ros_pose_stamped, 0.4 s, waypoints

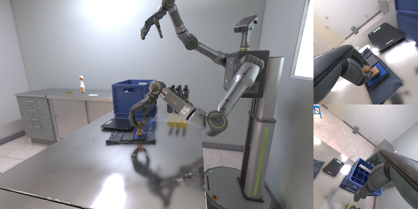R 696 140 612, 0 0 -100, 100 0 0, 114, tips 18 -13 147, 25 124 148, 5 125 149, -15 125 145, -33 123 122. L 688 474 86, 0 0 -100, -100 -5 0, 22, tips 18 -36 147, 25 -77 150, 4 -75 148, -15 -70 145, -33 -73 130. Camera 386 1270 426, 23 -94 -25, -97 -24 -1
right_pose: {position: {x: 0.6961, y: 0.1400, z: 0.6124}, orientation: {x: -0.707, y: -0.707, z: 0.002, w: 0.000}}
right_gripper: {position: 0.1142}
right_thumb: {thumb_x: 0.0177, thumb_y: -0.0127, thumb_z: 0.1470}
right_index: {index_x: 0.0251, index_y: 0.1241, index_z: 0.1484}
right_middle: {middle_x: 0.0047, middle_y: 0.1246, middle_z: 0.1491}
right_ring: {ring_x: -0.0149, ring_y: 0.1251, ring_z: 0.1447}
right_little: {little_x: -0.0334, little_y: 0.1229, little_z: 0.1224}
left_pose: {position: {x: 0.6880, y: 0.4736, z: 0.0865}, orientation: {x: 0.724, y: -0.690, z: 0.002, w: 0.002}}
left_gripper: {position: 0.0221}
left_thumb: {thumb_x: 0.0183, thumb_y: -0.0361, thumb_z: 0.1474}
left_index: {index_x: 0.0249, index_y: -0.0767, index_z: 0.1497}
left_middle: {middle_x: 0.0044, middle_y: -0.0751, middle_z: 0.1484}
left_ring: {ring_x: -0.0148, ring_y: -0.0698, ring_z: 0.1448}
left_little: {little_x: -0.0332, little_y: -0.0726, little_z: 0.1299}

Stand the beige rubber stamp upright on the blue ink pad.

right_pose: {position: {x: 0.6964, y: 0.1395, z: 0.6123}, orientation: {x: -0.707, y: -0.707, z: 0.001, w: 0.000}}
left_pose: {position: {x: 0.6878, y: 0.4737, z: 0.0826}, orientation: {x: 0.724, y: -0.690, z: 0.002, w: 0.002}}
left_gripper: {position: 0.0072}
left_thumb: {thumb_x: 0.0193, thumb_y: -0.0491, thumb_z: 0.1444}
left_index: {index_x: 0.0243, index_y: -0.0651, index_z: 0.1465}
left_middle: {middle_x: 0.0047, middle_y: -0.0708, middle_z: 0.1469}
left_ring: {ring_x: -0.0148, ring_y: -0.0706, ring_z: 0.1449}
left_little: {little_x: -0.0331, little_y: -0.0734, little_z: 0.1299}
